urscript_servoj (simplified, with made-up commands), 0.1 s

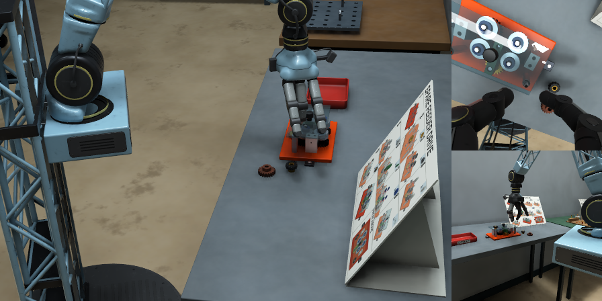R joints 3 18 -10 119 5 43 73, 592 -107 127, 0 0 -100, 2 -100 0, 36, tips 0 -31 175, 30 125 157, 0 29 178, -30 124 157. Torso joints 472. Camera 207 -1664 949, 11 86 -50, 99 -16 -5
servoj([0.0523, 0.3206, -0.1705, 2.0768, 0.0789, 0.7459, 1.2767])
rq_move(194)
set_thumb([0.000, -0.031, 0.175])
set_index([0.030, 0.125, 0.157])
set_middle([0.000, 0.029, 0.178])
set_ring([-0.030, 0.124, 0.157])
set_torso([0.472])

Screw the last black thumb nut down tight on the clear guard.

servoj([0.1541, 0.3288, -0.1200, 2.0961, 0.0477, 0.7144, 0.9310])
set_thumb([0.000, -0.032, 0.175])
